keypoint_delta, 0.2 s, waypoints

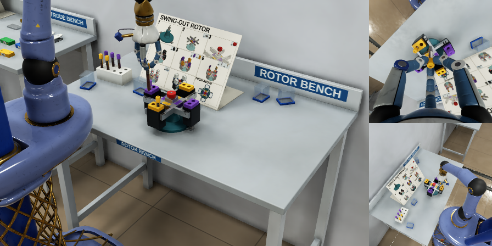R -131 690 1472, 0 100 1, 19 -1 98, 11, tips 0 -13 146, 12 7 146, -12 7 146. Base. Camera 943, 0 53 85, 100 1 0

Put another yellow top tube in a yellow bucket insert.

R513513475504500509497500488t500508496i489495494m510494494
